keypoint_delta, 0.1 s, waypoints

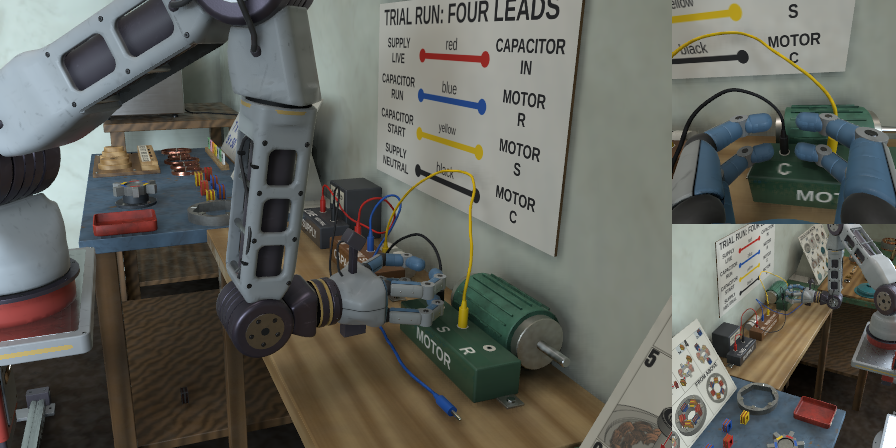R 130 317 773, 90 1 43, 43 2 -90, 23, tips 18 -19 130, 18 20 130, -18 19 130, -18 -19 130. Base. Camera 404, 0 29 96, 100 0 0

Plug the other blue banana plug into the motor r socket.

R480450451464514539476506557t500499500i500500500m500502500r500500500 B500500500
